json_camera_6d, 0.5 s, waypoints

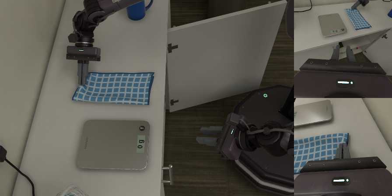R -229 -60 1231, -6 99 10, -98 -8 16, 3. L 157 105 967, -68 4 73, 45 -77 46, 21. Camera 1734, -8 -54 -84
{"right": {"position": [-0.229, -0.060, 1.231], "rotation": [-0.171, 0.085, -0.982, -0.983, -0.077, 0.164], "gripper": 0.003}, "left": {"position": [0.157, 0.105, 0.967], "rotation": [-0.578, -0.639, -0.508, 0.446, -0.768, 0.459], "gripper": 0.021}}

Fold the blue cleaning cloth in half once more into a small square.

{"right": {"position": [-0.241, -0.085, 1.179], "rotation": [-0.216, 0.087, -0.973, -0.967, -0.156, 0.201], "gripper": 0.000}, "left": {"position": [0.159, 0.104, 0.966], "rotation": [-0.577, -0.639, -0.508, 0.446, -0.768, 0.459], "gripper": 0.021}}
